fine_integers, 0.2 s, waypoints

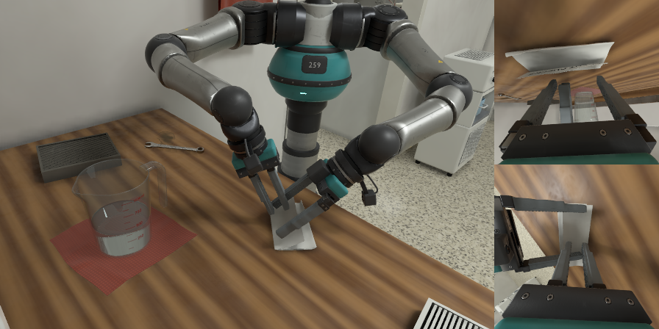R 466 -95 948, -2 40 -91, 3 -91 -40, 20. L 488 -89 940, 6 -71 -70, 100 8 0, 80. Camera 1064 -143 1390, -86 -2 -51, -4 100 3
46569,-9539,94792,-27252,-460,201,1995,48834,-8938,93958,16714,18175,-7004,8000

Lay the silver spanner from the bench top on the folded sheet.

46570,-9539,97193,-27264,-458,215,1995,48834,-8941,96360,16722,18181,-6997,8000
